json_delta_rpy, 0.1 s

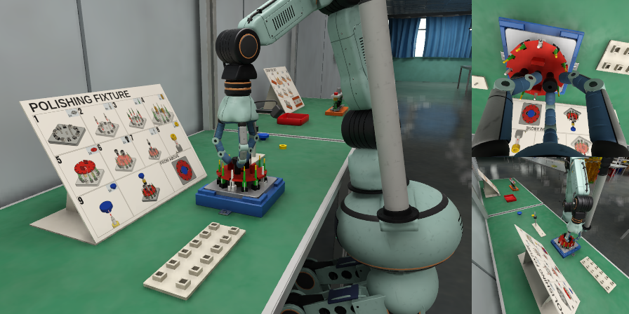R 241 314 112, 0 0 -100, 39 92 0, 32, tips 0 -24 147, 21 13 147, -20 12 146. Base. Camera -66 1028 347, 38 -88 -29, -92 -40 0

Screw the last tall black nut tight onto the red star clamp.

{"arm": {"position": {"x": -0.1, "y": 0.1, "z": -0.9}, "rotation": {"roll": 0.1, "pitch": -0.1, "yaw": 11.7}, "grip": 0.23}}
